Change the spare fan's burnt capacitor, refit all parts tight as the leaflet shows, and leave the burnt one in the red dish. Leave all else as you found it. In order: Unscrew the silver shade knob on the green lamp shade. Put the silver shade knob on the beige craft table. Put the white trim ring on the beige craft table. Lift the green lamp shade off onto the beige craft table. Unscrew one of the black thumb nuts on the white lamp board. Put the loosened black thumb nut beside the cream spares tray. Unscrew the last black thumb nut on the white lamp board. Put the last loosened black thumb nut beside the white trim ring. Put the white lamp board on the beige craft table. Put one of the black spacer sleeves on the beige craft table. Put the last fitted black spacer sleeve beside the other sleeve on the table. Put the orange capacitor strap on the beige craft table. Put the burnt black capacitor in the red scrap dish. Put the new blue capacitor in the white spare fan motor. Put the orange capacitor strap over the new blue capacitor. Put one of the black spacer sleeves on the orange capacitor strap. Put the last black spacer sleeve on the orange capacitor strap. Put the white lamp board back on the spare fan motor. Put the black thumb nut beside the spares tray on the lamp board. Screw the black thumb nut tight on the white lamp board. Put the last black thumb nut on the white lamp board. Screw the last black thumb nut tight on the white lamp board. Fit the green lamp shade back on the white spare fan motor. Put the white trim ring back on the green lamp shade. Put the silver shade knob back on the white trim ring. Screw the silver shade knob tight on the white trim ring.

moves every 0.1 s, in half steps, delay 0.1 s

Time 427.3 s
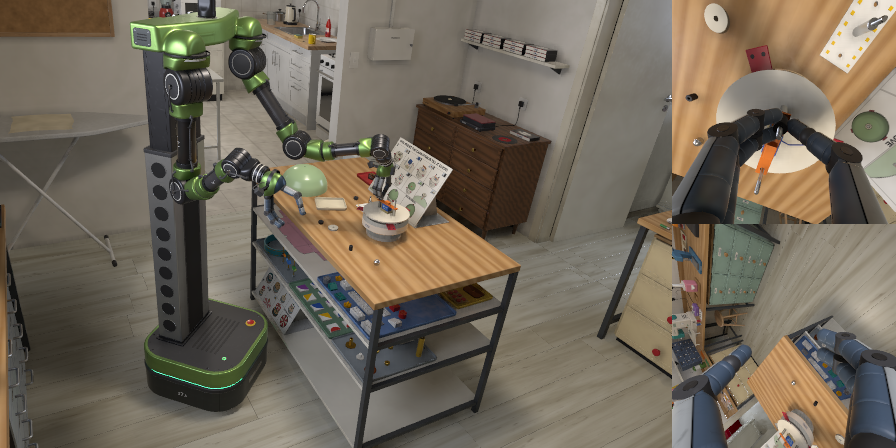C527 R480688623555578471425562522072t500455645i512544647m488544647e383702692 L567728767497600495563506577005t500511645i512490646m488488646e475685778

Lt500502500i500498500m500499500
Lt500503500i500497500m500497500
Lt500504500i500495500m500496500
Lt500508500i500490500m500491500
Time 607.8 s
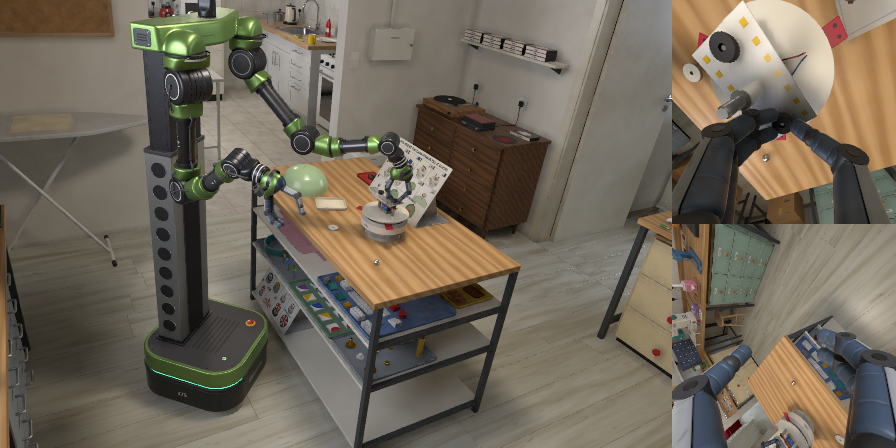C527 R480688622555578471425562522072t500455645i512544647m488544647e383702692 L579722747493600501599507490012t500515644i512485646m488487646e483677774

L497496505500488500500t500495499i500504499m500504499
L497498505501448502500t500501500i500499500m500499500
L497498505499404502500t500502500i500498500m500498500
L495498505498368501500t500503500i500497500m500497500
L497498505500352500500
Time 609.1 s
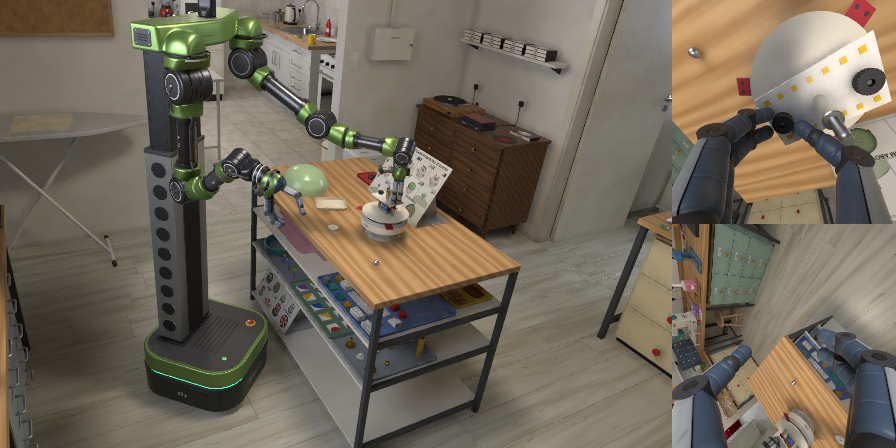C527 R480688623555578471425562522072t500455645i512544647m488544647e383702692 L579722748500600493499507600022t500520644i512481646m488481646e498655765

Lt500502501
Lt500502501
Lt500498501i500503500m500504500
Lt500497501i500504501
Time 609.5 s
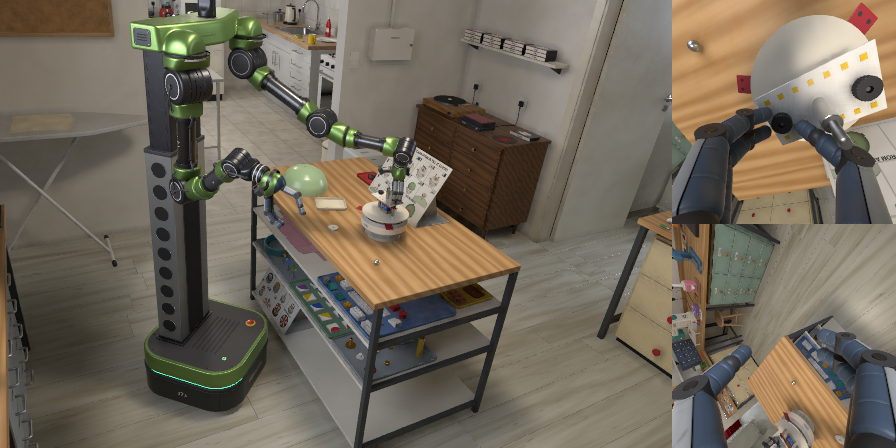C527 R480688623555578471425562522072t500455645i512544647m488544647e383702692 L579722749500600493496507600025t500522645i512479646m488479646e498654764

L498498501500502500500t500496500m500504500
Lt500495500i500504500m500504500
L498498501500504500500t500496499i500503499m500503499
L497498503500504500500t500489496i500508497m500508497
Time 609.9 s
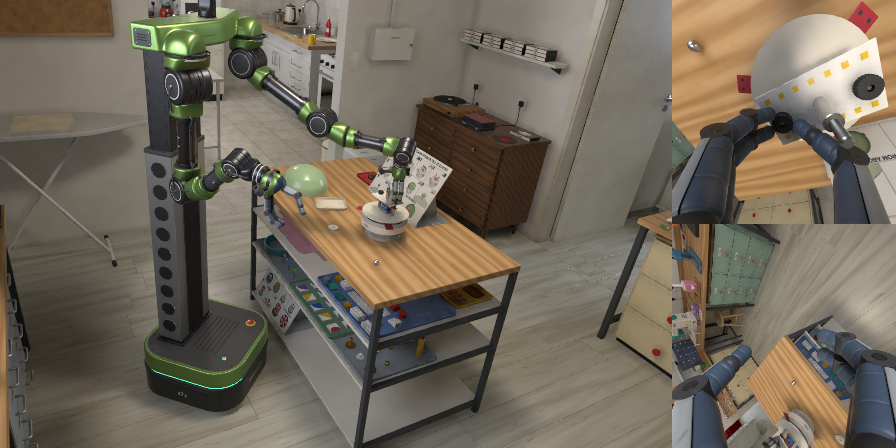C527 R480688623555578471425562522072t500455645i512544647m488544647e383702692 L579722748500600493496507600018t500518645i512483647m488483646e498654764

L497498503500512500500t500486494i500511496m500510496
L498498501500550500500t500488495m500509497
L498498501498594501500t500488495i500511496m500509497
L498498501500628500500
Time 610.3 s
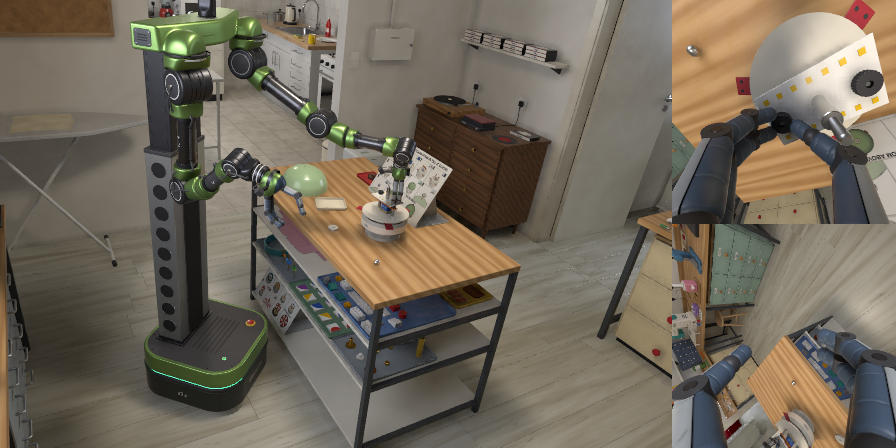C527 R480688623555578471425562522072t500455645i512544647m488544647e383702692 L579722749499600493504507600013t500516644i512484646m488486646e497656765

L498498501499646498500t500486495i500512496m500509497
L498498501499652498500t500485493i500513495m500511496
L498498501499654498500t500484493i500513495
L498498501501654498500t500485493
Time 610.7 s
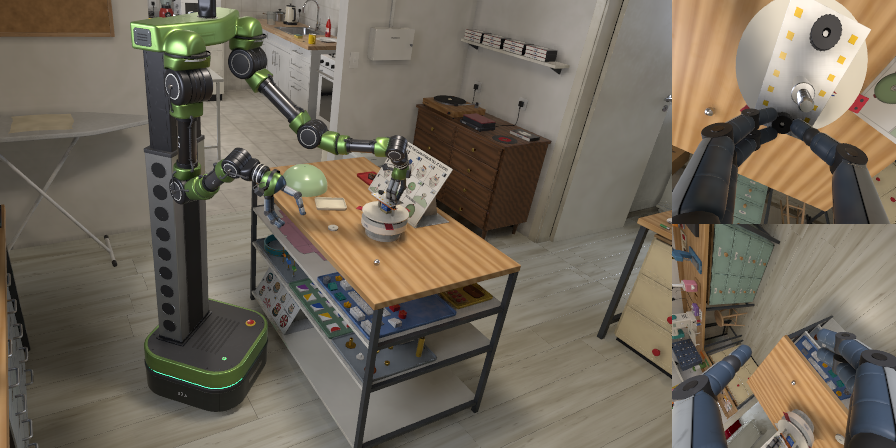C527 R480688623555578471425562522072t500455645i512544647m488544647e383702692 L579722748494600494570509571013t500516645i512484646m488486646e489669768

L496496501499646496500t500485494
L499496502499606496500
L499496502499562496500
hold
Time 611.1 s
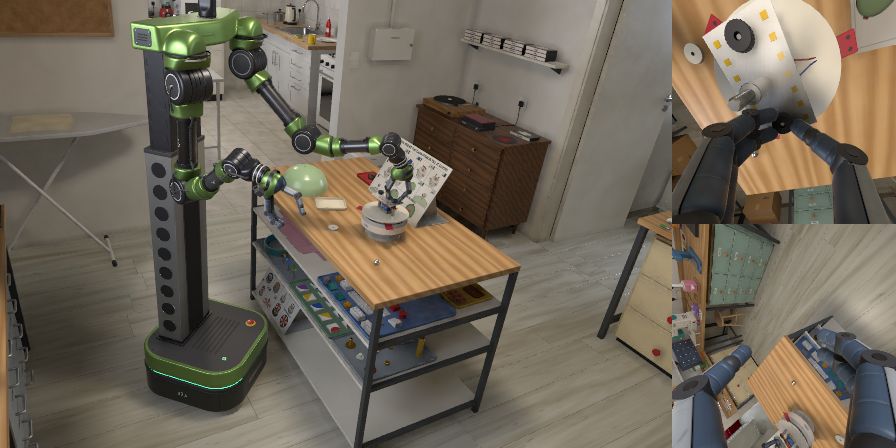C527 R480688622555578471425562522072t500455645i512544647m488544647e383702692 L579722747492600500600508502013t500516644i512485646m488487645e484676773

hold
hold
hold
L497498505498498501500t500489496i500509497m500507498
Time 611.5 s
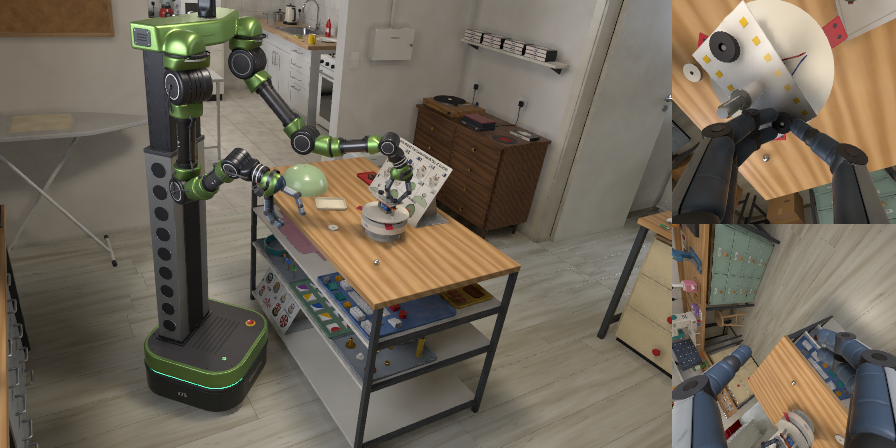C527 R480688622555578471425562522072t500455645i512544647m488544647e383702692 L579722747493600501599507490013t500516644i512485646m488486646e483677774

L497498505498488501500t500496499i500503499m500503499
L497498505500448500500t500501500i500499500m500499500
L498498507501404502500t500502500i500498500m500498500
L496498507501370502500t500503500i500497500m500497500
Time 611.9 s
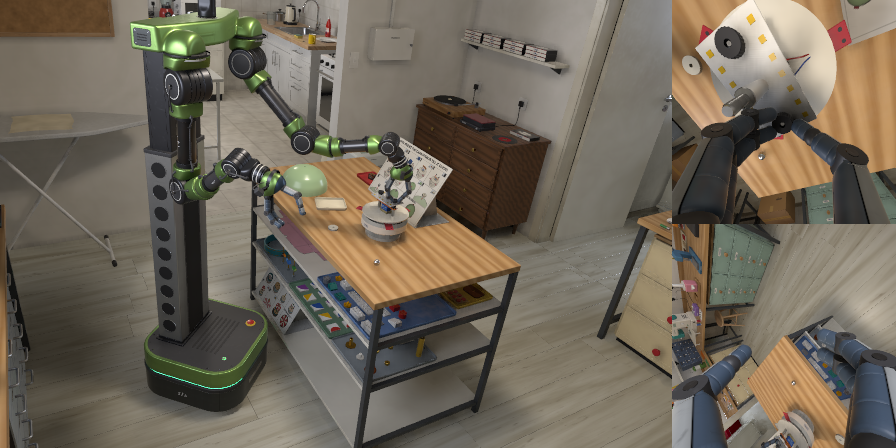C527 R480688622555578471425562522072t500455645i512544647m488544647e383702692 L579722748493600500600507503016t500518645i512484646m488485646e483677774

L497498505500352500500t500503500i500496500m500497500
L499498502501346498500
L499496502503344497500
L499496502504344499500m500498500
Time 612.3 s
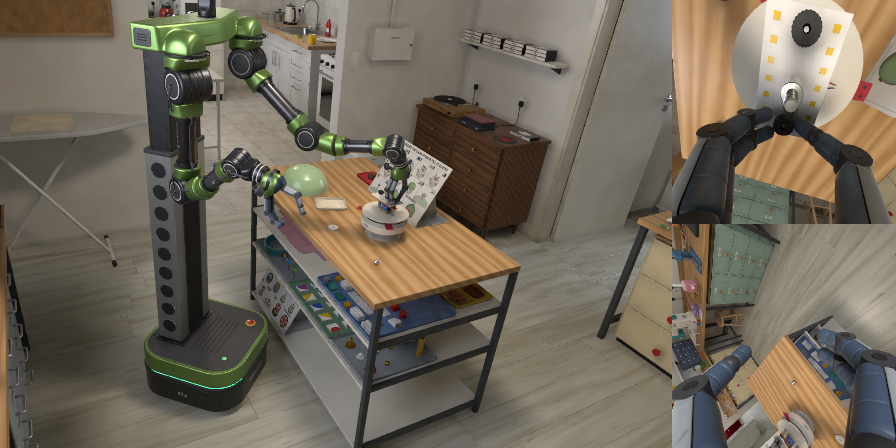C527 R480688623555578471425562522072t500455645i512544647m488544647e383702692 L579722748494600493568509573022t500521645i512480646m488482646e487671769

L497496503504352499500t500501500i500499500m500497500
L497496505504392499500i500499500
Lt500502500
L495496505502474501500
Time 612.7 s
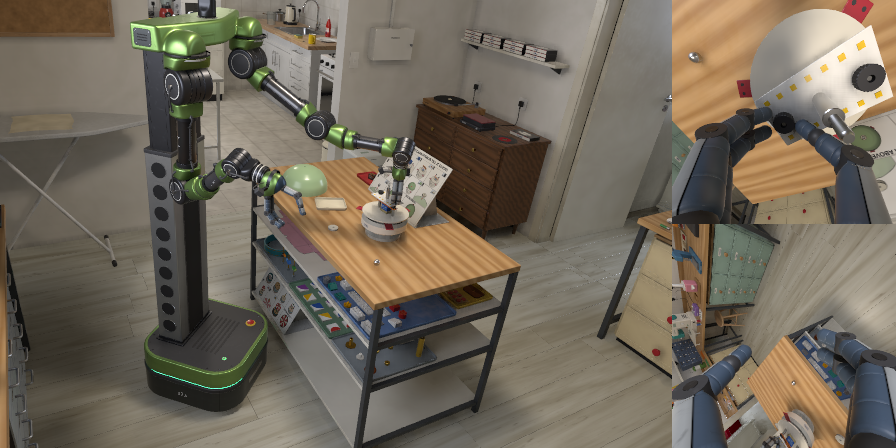C527 R480688622555578471425562522072t500455645i512544647m488544647e383702692 L579722748500600493502507600025t500522645i512479646m488479646e497657765

hold
hold
hold
hold
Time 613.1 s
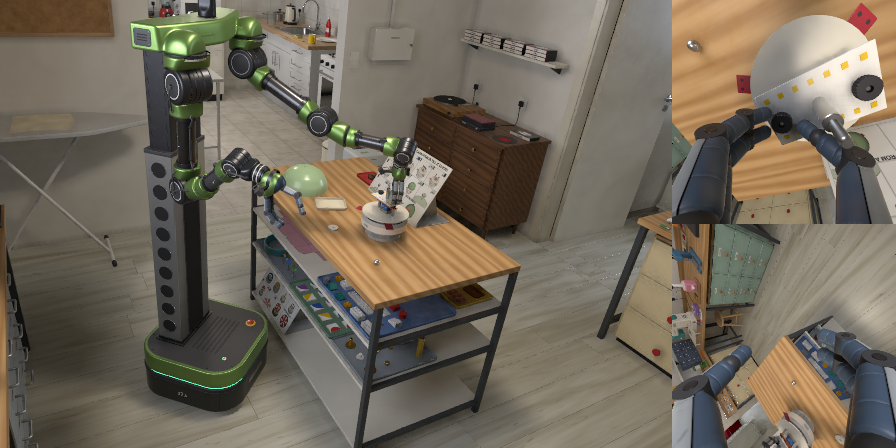C527 R480688623555578471425562522072t500455645i512544647m488544647e383702692 L579722749500600493495507600027t500523645i512479646m488479646e499653764

Lt500497500i500504500m500503500
L496498501499502498500t500496500i500505500m500504500
L496498501499504498500
Lt500496500i500504500m500504500
L497498503500504500500t500496500m500504500
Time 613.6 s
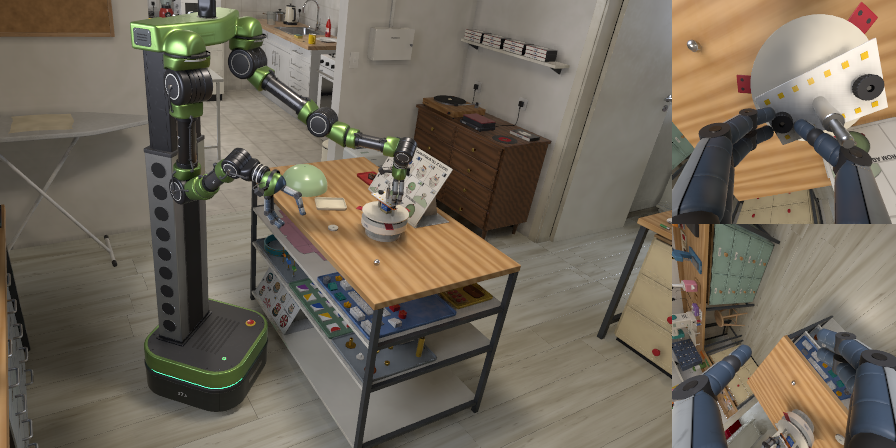C527 R480688623555578471425562522072t500455645i512544647m488544647e383702692 L579722749500600493496507600020t500520645i512482647m488482646e498654764

L499498502500512500500t500498499i500503499m500502499
L499498502498550501500t500491496i500509496m500507497
L501498502498594501500t500485493i500513494m500511495
L499498502500628500500t500486494i500513495m500510496
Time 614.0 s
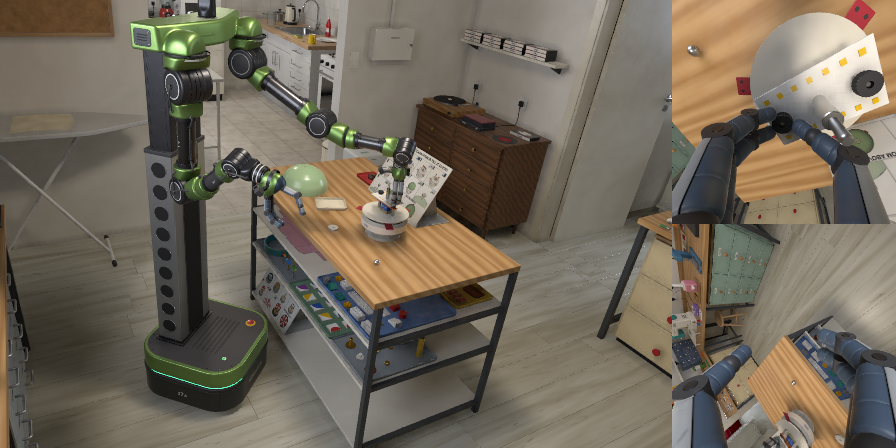C527 R480688622555578471425562522072t500455645i512544647m488544647e383702692 L579722748499600493504507600015t500517644i512484646m488485646e497656765

L498498501499646498500t500485494i500513495m500510497
L498496501501652498500t500482491i500516493m500513495
L498496501501654498500t500479490i500518492m500515494
L498496501501654498500t500479489i500519492
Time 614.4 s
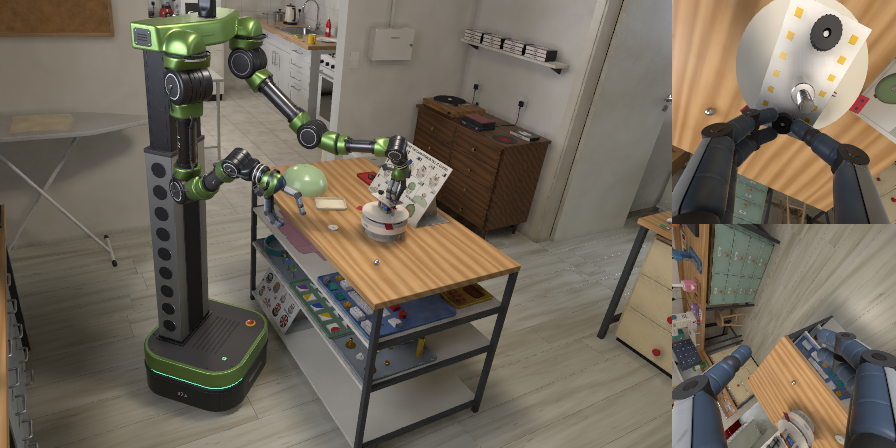C527 R480688623555578471425562522072t500455645i512544647m488544647e383702692 L579722748494600494570509571013t500516644i512485646m488486645e489669768

L498496501499646496500t500479490
L499496502499606496500i500518493
L499496502499562496500
hold
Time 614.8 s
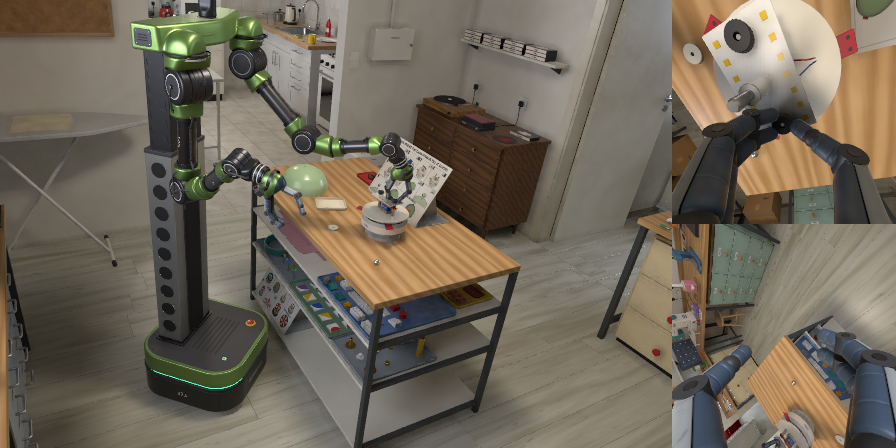C527 R480688622555578471425562522072t500455645i512544647m488544647e383702692 L579722747492600500600508502012t500515643i512486646m488487645e484676773

hold
Lt500481491i500517492m500514494
hold
Lt500486494i500513495m500510496
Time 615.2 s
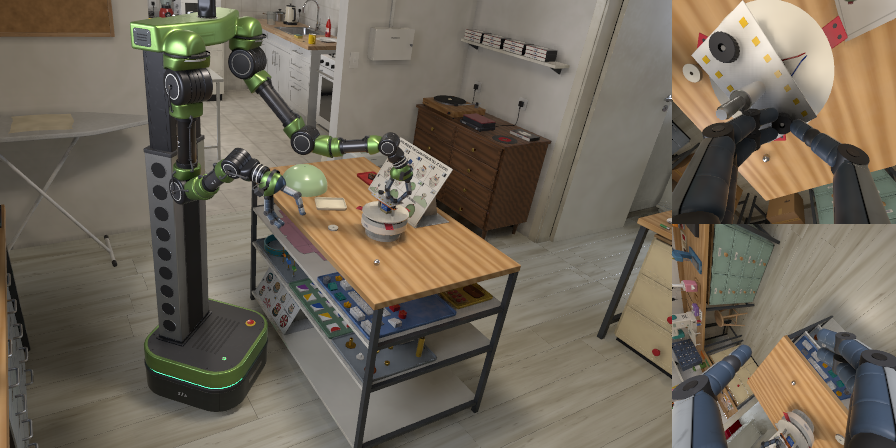C527 R480688622555578471425562522072t500455645i512544647m488544647e383702692 L579722747493600501599507490012t500515643i512485646m488487645e483677774

L497496505498498501500t500495498i500504499m500504499
L497496505498488501500t500501500i500499500m500499500
L497498505499448502500t500502500i500498500m500498500
L497498505501404502500t500503500i500497500m500497500
L497498505501370502500
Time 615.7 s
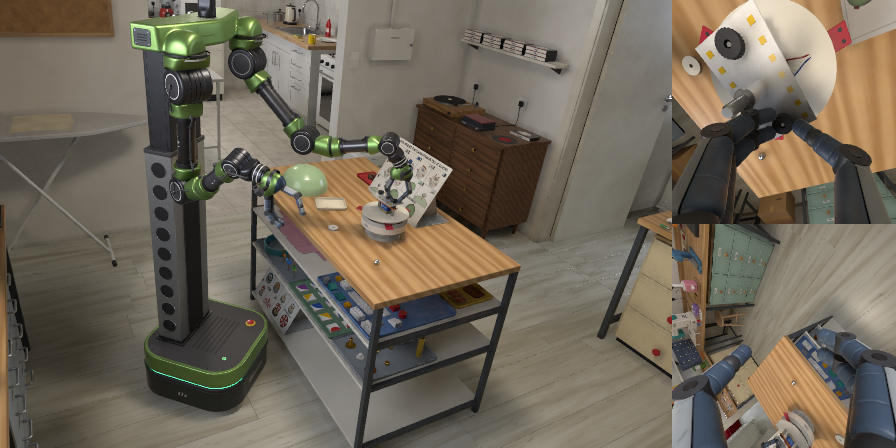C527 R480688623555578471425562522072t500455645i512544647m488544647e383702692 L579722748493600500600507503017t500518644i512483646m488484646e483677774

L497498505502352499500
L499498502501346498500
L499498502503344497500
L499496502504344499500t500499500i500498500m500499500
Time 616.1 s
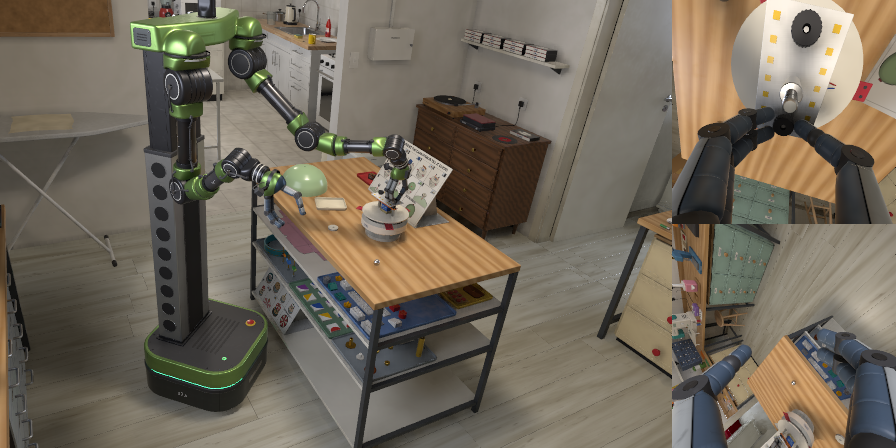C527 R480688623555578471425562522072t500455645i512544647m488544647e383702692 L579723748494600494568509573020t500520644i512481646m488483646e487671769

L497496505504352499500t500501501m500497500
L495494505504392499500i500498500
L495494505504438499500t500502501
L495496505i500499500m500498501
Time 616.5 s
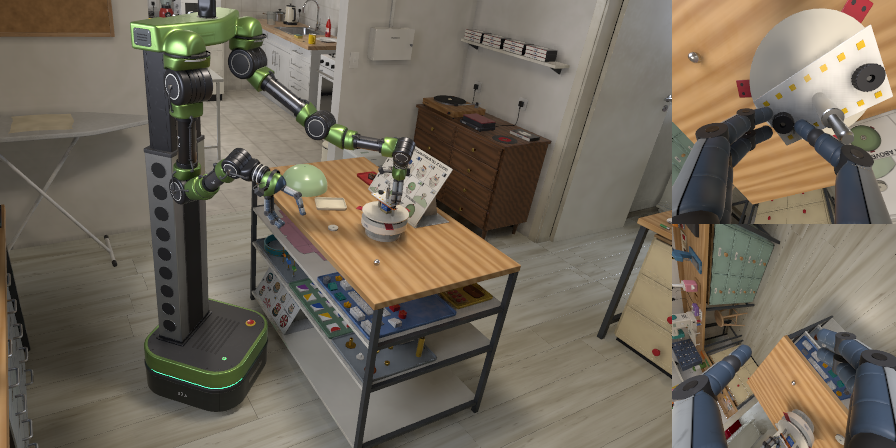C527 R480688623555578471425562522072t500455645i512544647m488544647e383702692 L579722748500600493502507600023t500521645i512480646m488480646e497657765

Li500499500
Lt500501500
hold
Lt500497500i500504500m500504500
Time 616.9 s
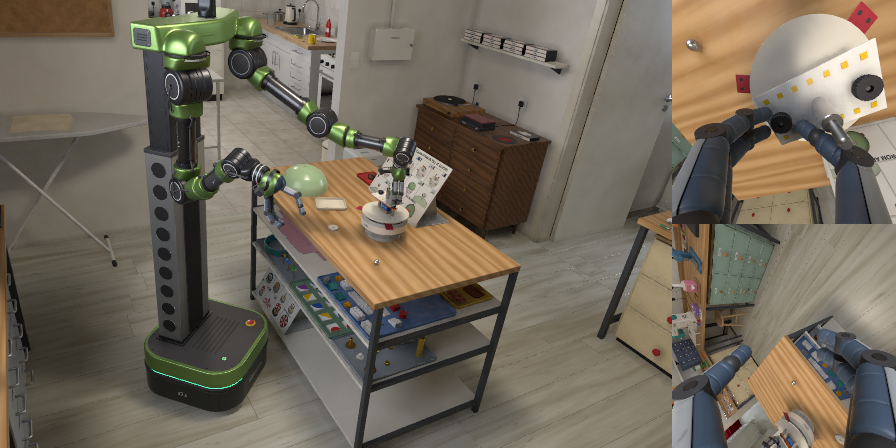C527 R480688623555578471425562522072t500455645i512544647m488544647e383702692 L579722749500600493496507600026t500522645i512479646m488479647e498654764

Li500505500m500505500
L498498499498502501500t500496500m500505500
Lt500496501i500504500m500504500
L496498501500504500500t500498499i500502499m500502499
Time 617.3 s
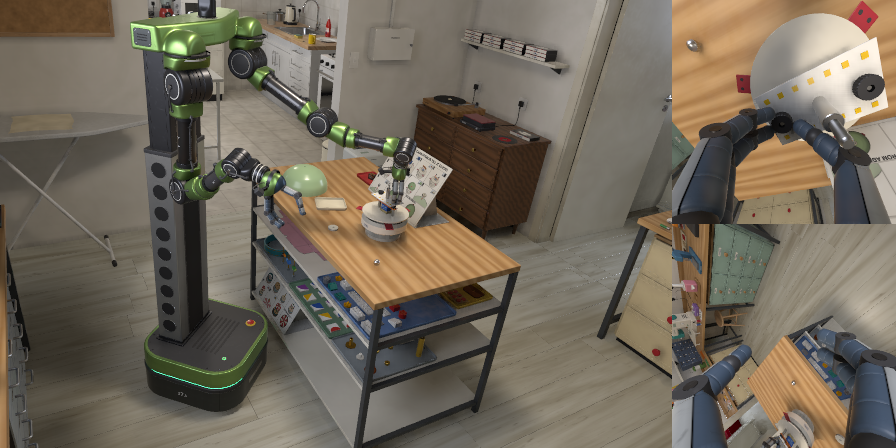C527 R480688623555578471425562522072t500455645i512544647m488544647e383702692 L579722748500600493496507600018t500518645i512482647m488483647e498654764

L497498503500504500500t500491496i500508497m500507497
L496498501500512500500t500487494i500511496m500510496
L498498501500550500500i500511496
L498498501500592500500t500487494i500512495m500510496
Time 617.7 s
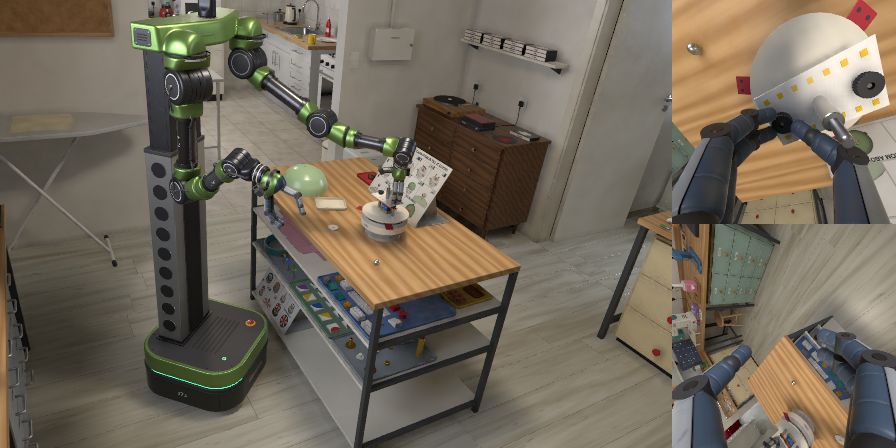C527 R480688623555578471425562522072t500455645i512544647m488544647e383702692 L579722749500600493500507600014t500516644i512484646m488486646e498654764

L498498501500626500500
L498496501499634498500t500485494i500514495m500511496
L499496502501602498500t500482492i500516494m500513495
L497496503501560498500t500479490i500518493m500515494
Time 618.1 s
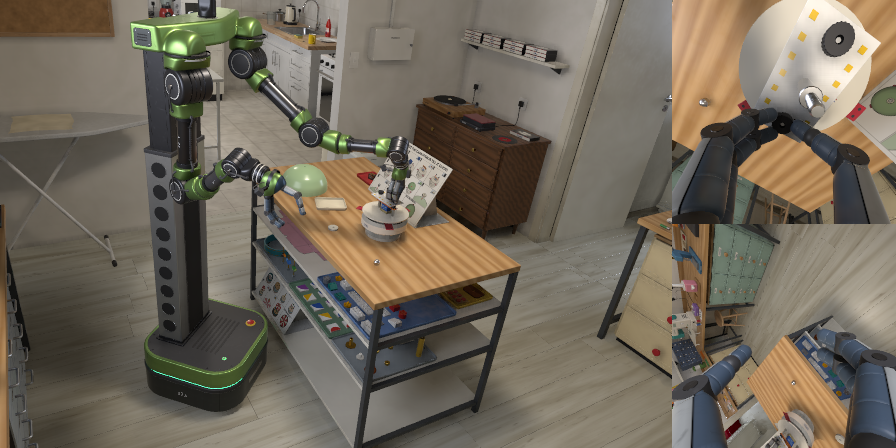C527 R480688623555578471425562522072t500455645i512544647m488544647e383702692 L579723748495600494559508581013t500516644i512484646m488487645e491666767

Lt500479490i500519492m500516493
L497496503
Lt500480491i500518493m500515494
Li500517493
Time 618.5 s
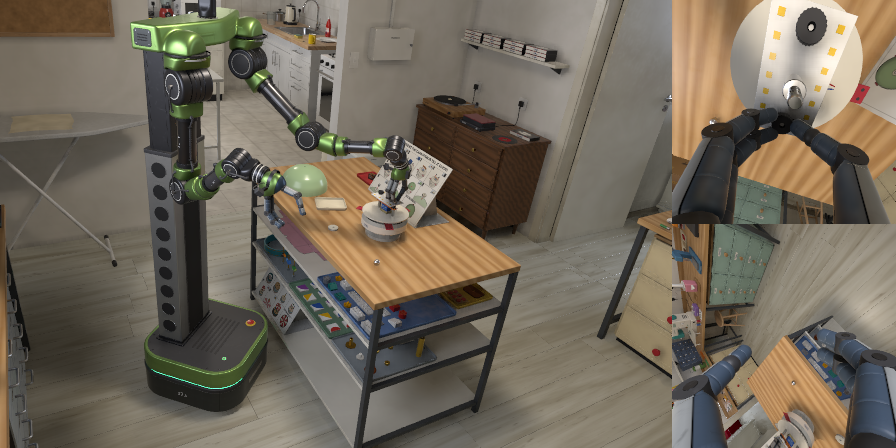C527 R480688622555578471425562522072t500455645i512544647m488544647e383702692 L579722748495600496572507569012t500515644i512485646m488487645e488670768

L497496503500508500500
L496496501500548500500t500481491m500514494
L496496501498594501500t500482492
L496496501498630501500i500516493
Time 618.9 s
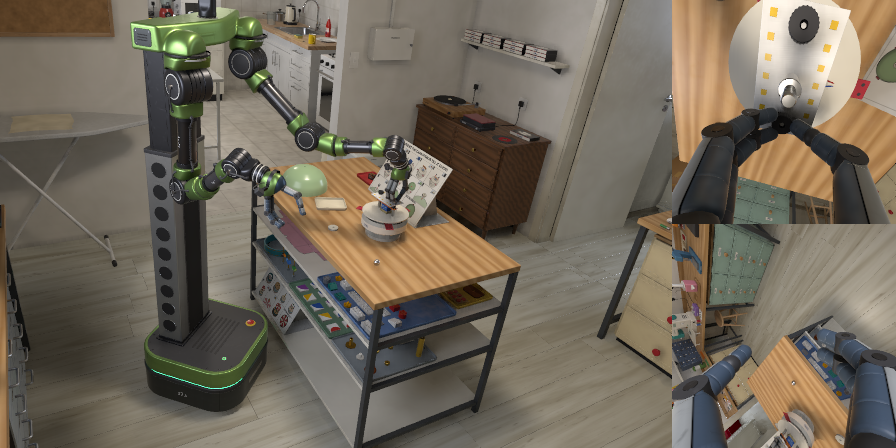C527 R480688622555578471425562522072t500455645i512544647m488544647e383702692 L579722748494600496580507560012t500515644i512485646m488487645e487671769

L498496501499640498500m500513495
L499496502499606496500
L499496502499564496500
Lt500483493m500510496
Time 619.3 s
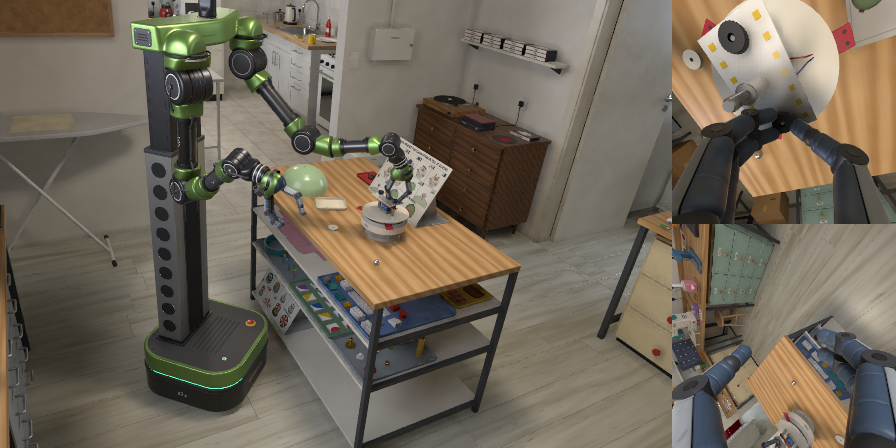C527 R480688622555578471425562522072t500455645i512544647m488544647e383702692 L579722747493600501600507498011t500515644i512484646m488489645e484676773

hold
Lt500484493m500507497
hold
Lt500488496i500513496m500505498
L498496509500498500500t500496499i500505499m500502500
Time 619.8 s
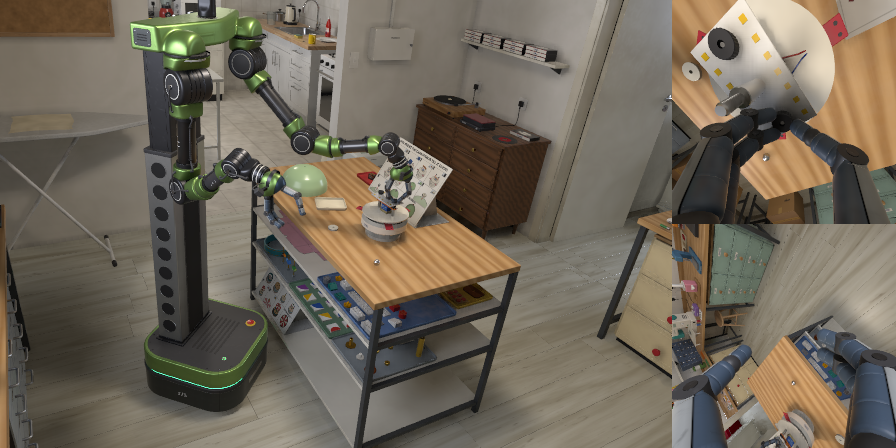C527 R480688622555578471425562523072t500455645i512544647m488544647e383702692 L579722747493600501599507490011t500515644i512483646m488490645e483677774

L498496509501488502500t500501500i500499500m500499500
L498498509501452502500t500502500i500498500m500498500
L496498509501410502500t500503499i500497499m500497499
L496498509500376500500m500497499
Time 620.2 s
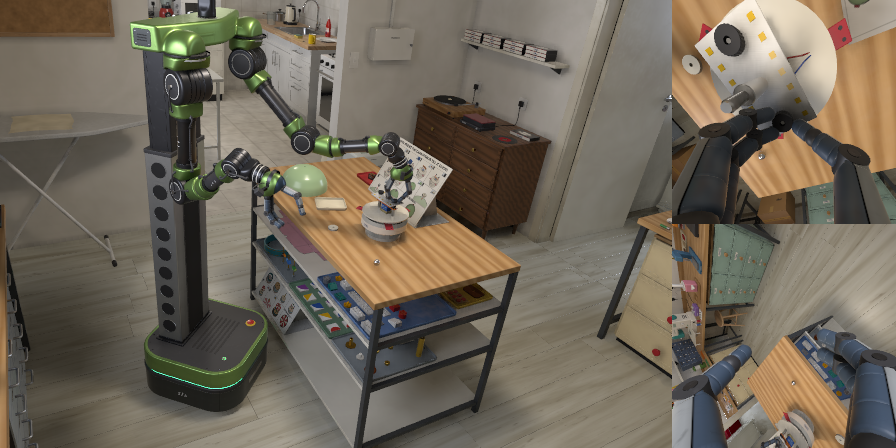C527 R480688622555578471425562522072t500455645i512544647m488544647e383702692 L579722747493600500600507503016t500518644i512481647m488488646e483677773

L498498509500360500500t500502500
L500498506501354498500t500501500m500499500
L499498504502352499500
L499496502504352499500t500499500
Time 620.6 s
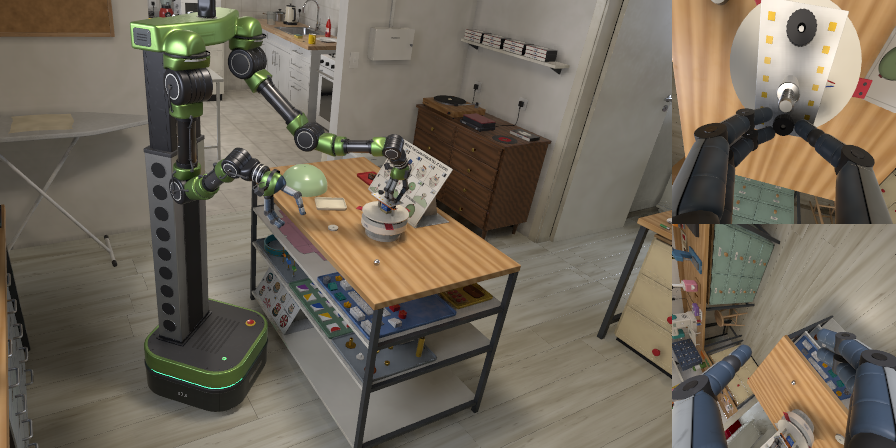C527 R480688623556578471425562522072t500455645i512544647m488544647e383702692 L579722748494600494572509569022t500520644i512480646m488483645e487672769

L499496502504358499500m500502499
L497496505504390499500
L495496505504426499500m500497500
L495496505502460499500
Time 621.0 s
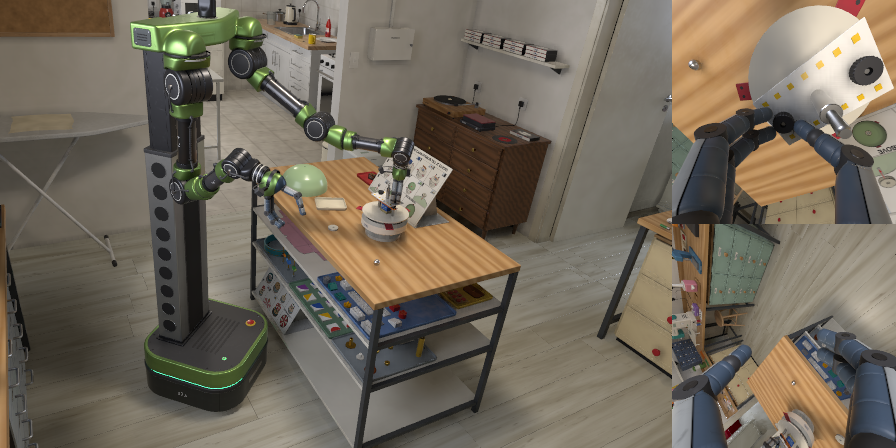C527 R480688623555578471425562522072t500455645i512544647m488544647e383702692 L579722748499600493509507599020t500519644i512480646m488485645e496659765

L497496503500480500500t500501501
Lt500502501i500499501m500497501
Lt500502501
L496498501t500502501m500497501
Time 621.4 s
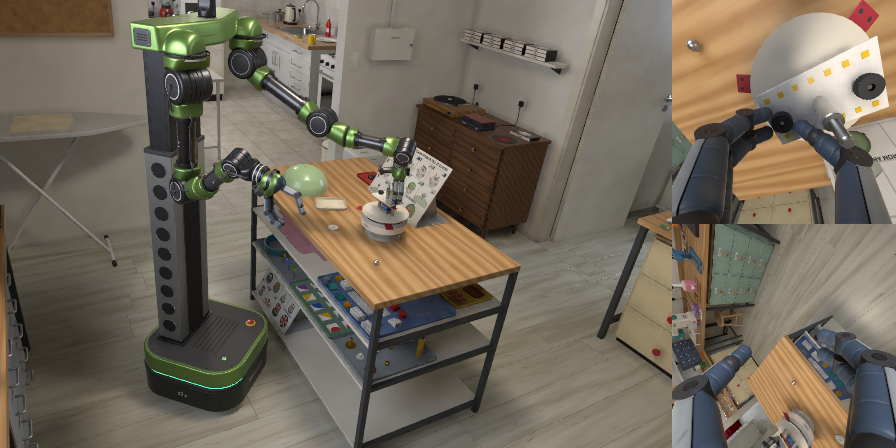C527 R480688623555578471425562522072t500455645i512544647m488544647e383702692 L579722749500600493496507600023t500521645i512479646m488481646e499654764

hold
hold
Lt500501500
hold
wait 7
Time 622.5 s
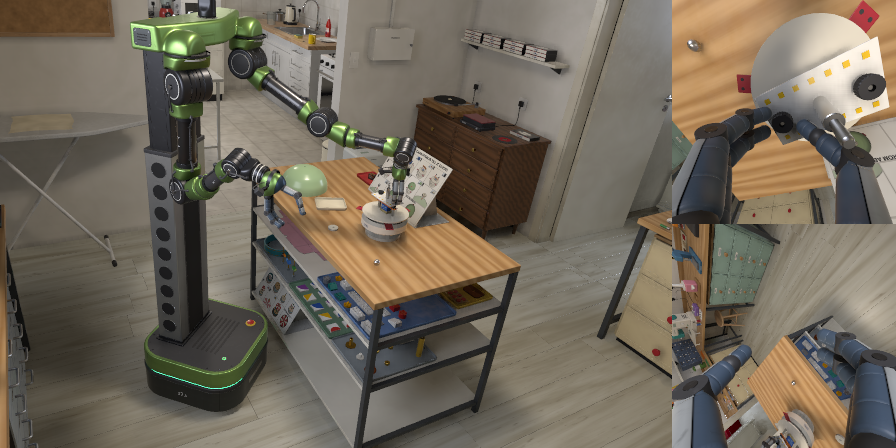C527 R480688623555578471425562522072t500455645i512544647m488544647e383702692 L579722749500600493496507600027t500523645i512478647m488479646e499654764

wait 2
Lt500499500i500501500
L494498502t500495500i500505500m500504500
hold
L492498500500502500500t500495500i500505500m500504500
Lt500496500i500504500m500504500
L496498501500504500500t500495498i500504498m500503499
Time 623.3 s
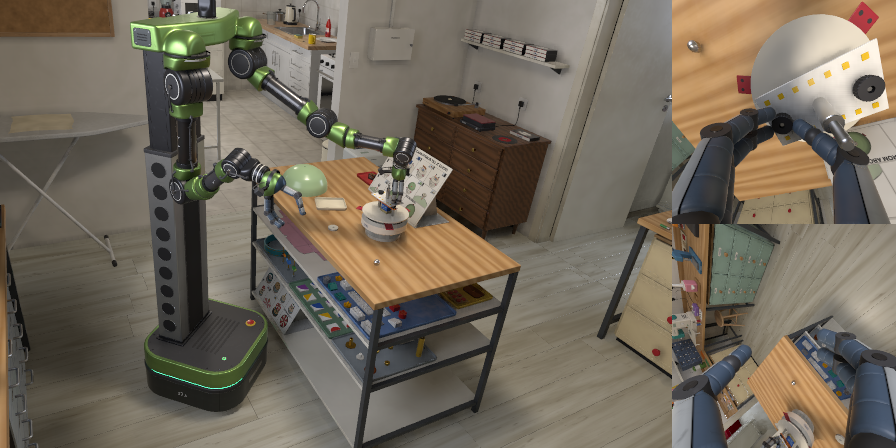C527 R480688623555578471425562522072t500455645i512544647m488544647e383702692 L579722748500600493496507600018t500518646i512483647m488482646e498655764

L496498501500512500500t500486494i500510496m500509497
L498498501500550500500t500480490i500515493m500514494
L498498501500592500500t500482492i500514495m500513495
L498496499500626500500i500514495
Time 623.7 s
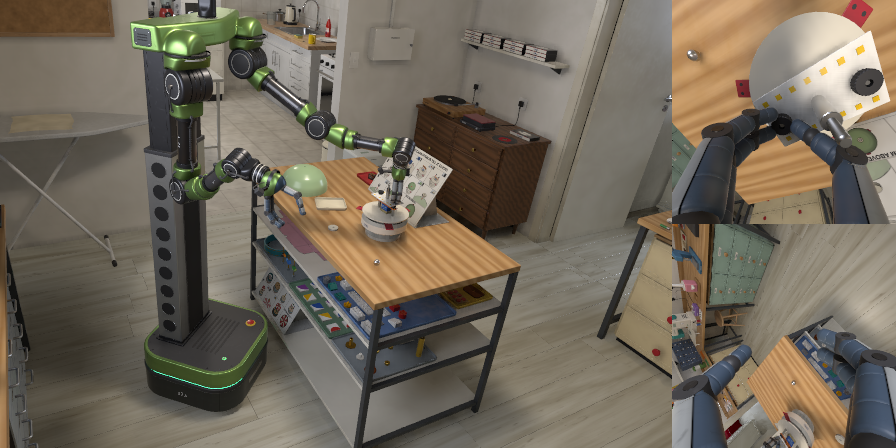C527 R480688623555578471425562522072t500455645i512544647m488544647e383702692 L579723749499600493510507599013t500515644i512485646m488485645e497657765

L498496499500634500500t500482492i500515494m500512495
L496496501501604498500i500515494
Lm500510496
L495496503501528498500
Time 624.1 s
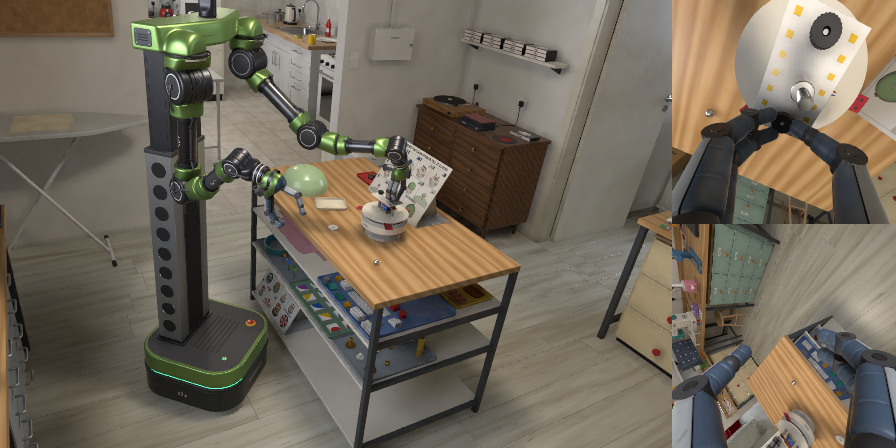C527 R480688623555578471425562522072t500455645i512544647m488544647e383702692 L579723748494600495566508574012t500515644i512484646m488487645e489668767

Lt500483493m500508497
hold
Lt500484493m500507497
L493496506500510500500m500506498
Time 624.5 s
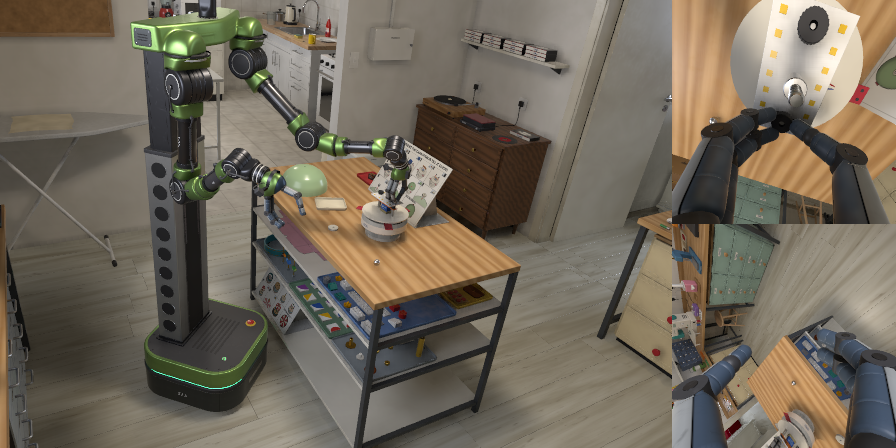C527 R480688622555578471425562522072t500455645i512544647m488544647e383702692 L579722748495600495572507569012t500515644i512483647m488488645e488671768

L493496504500548500500t500485494
L495498503501594502500
L495496503500630500500
L495496505500642500500t500486494m500503498
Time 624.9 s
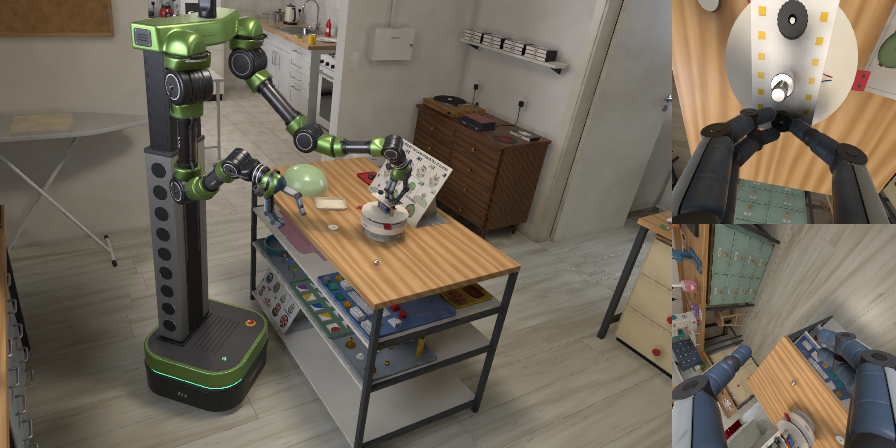C527 R480688622555578471425562522072t500455645i512544647m488544647e383702692 L579722747493600497588508546011t500515644i512482647m488490645e486673769

L498496509499608498500t500487495m500500499
L501496510499564496500t500489496i500515495m500497501
Lt500491496i500518493m500495502
Lt500492497
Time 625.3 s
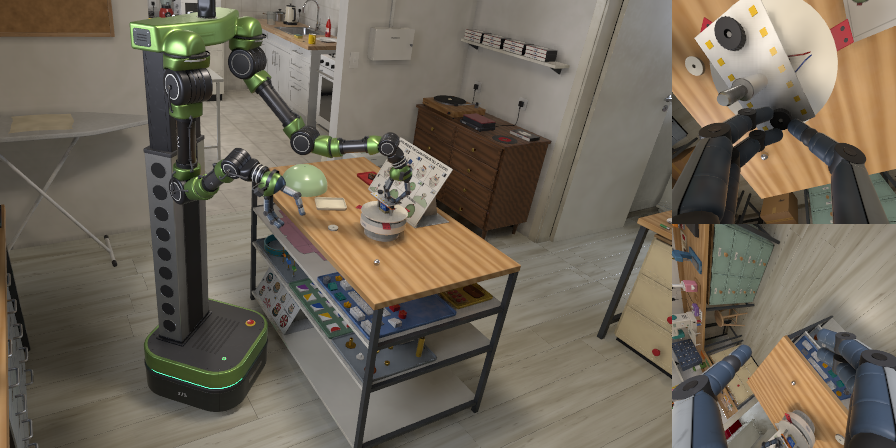C527 R480688622555578471425562523072t500455645i512544647m488544647e383702692 L578722747492600501600508494009t500513644i512480648m488492643e483677773

Li500517493m500495502
Lt500493497i500518493
R501500504 L503498512500502500500t500495498i500514495m500496501
R513516509505494505500 Lt500498500i500505499m500499501
R527536516511488512500 L501496510t500501500i500499500m500499500
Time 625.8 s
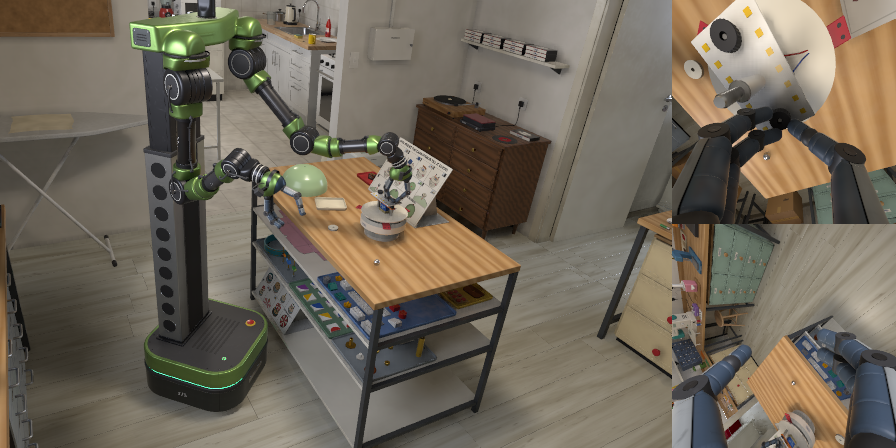C527 R480688622555578471425562523072t500455645i512544647m488544647e383702692 L578722747493600500599507492010t500513644i512479648m488491644e483677774

R541554522519482516500 L501488510t500502500i500498500m500498500
R548562527522480519500 L501476510t500504500i500498500m500496500
R554568533524476523500 L501450510t500505500i500497499m500495500
R555570537527474524500 L501424510t500513501i500491499m500483502
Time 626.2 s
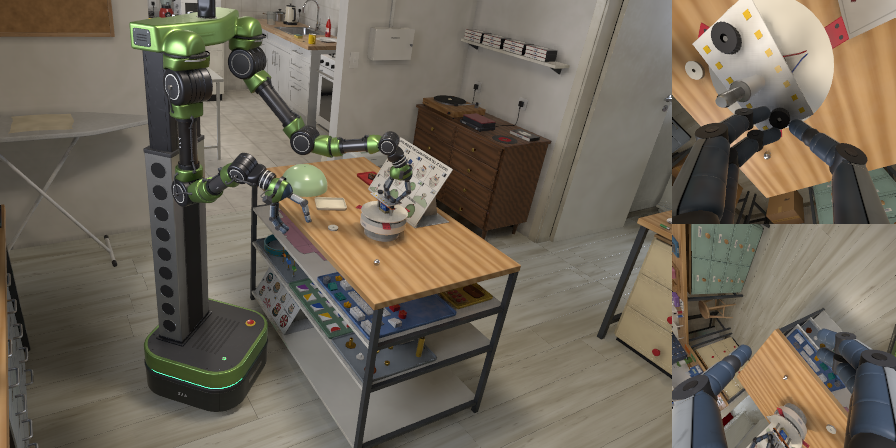C527 R485695625552584482419555521072t500455645i512544647m488544647e387703688 L578721747493600501599507491015t500515644i512477648m488489644e483677774

R554570542527472526500 L499404504t500521501i500484499m500474502
R553568544528472528500 L489400499498500501500t500525501i500480499m500472502
R549564547528470528500 L456414491494500500500i500486500
R546560550528470530500 L417438482487498499500
